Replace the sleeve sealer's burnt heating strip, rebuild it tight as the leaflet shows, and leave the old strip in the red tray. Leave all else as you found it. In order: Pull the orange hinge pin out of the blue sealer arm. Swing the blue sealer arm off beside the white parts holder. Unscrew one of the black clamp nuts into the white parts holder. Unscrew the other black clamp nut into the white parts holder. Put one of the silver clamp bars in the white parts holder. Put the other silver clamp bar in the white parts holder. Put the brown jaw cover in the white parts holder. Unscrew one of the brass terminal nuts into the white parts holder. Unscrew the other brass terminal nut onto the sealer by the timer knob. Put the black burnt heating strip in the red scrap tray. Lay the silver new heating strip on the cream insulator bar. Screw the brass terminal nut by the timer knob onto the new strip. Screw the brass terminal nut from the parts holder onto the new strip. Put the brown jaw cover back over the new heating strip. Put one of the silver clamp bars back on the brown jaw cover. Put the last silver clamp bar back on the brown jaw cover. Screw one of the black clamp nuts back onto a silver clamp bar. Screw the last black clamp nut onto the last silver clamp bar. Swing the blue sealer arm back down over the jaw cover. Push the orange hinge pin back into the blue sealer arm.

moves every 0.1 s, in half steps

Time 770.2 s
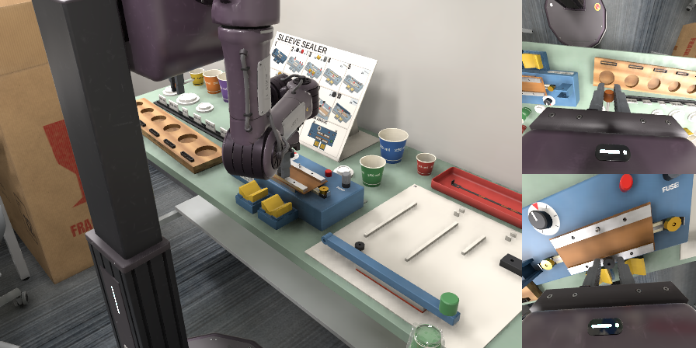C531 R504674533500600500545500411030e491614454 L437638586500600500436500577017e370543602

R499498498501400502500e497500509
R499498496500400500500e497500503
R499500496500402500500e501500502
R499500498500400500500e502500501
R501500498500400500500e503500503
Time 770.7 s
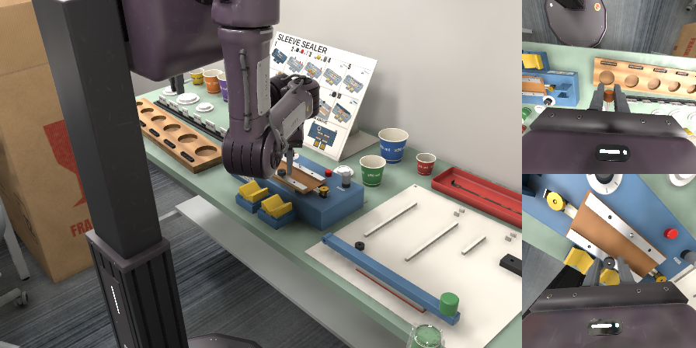C531 R504674533500600500600500495030e491614454 L437638586500600500436500577017e370543602

R501500498500400500500e502500508
R499500498500404500500
R499500496500422500500e501500510
R499500498501442502500e497500503
R499500498501470502500
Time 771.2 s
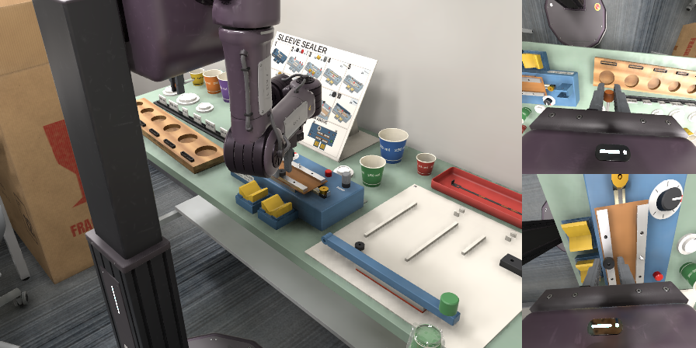C531 R504675533500600499579500561030e491614456 L437638586500600500436500577017e370543602

R499498496500492500500
hold
hold
R499500498500500500470
hold
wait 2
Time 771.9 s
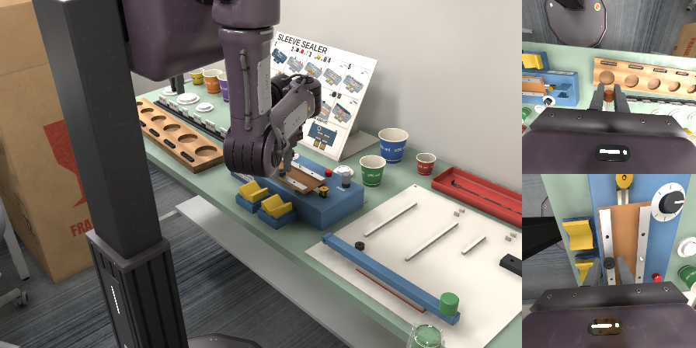C531 R504675533500600499577501564026e491614456 L437638586500600500436500577017e370543602

hold
hold
hold
hold
R499498498500522500500
R499498498500546500500
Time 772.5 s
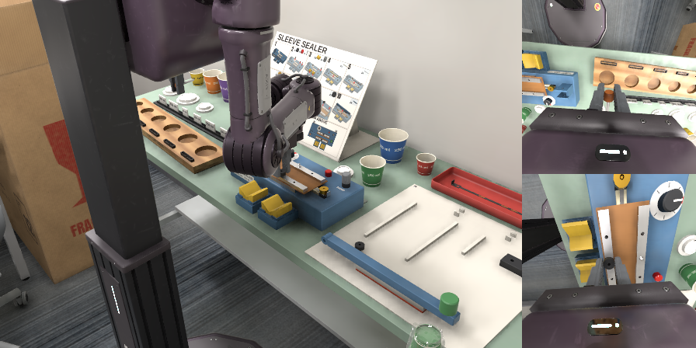C531 R504675533500600499581501558021e491614456 L437638586500600500436500577017e370543602

R499498498500570500500
R499498498500590500500
R499498498502598499500
R499498498501602498500
R499498498499602498500
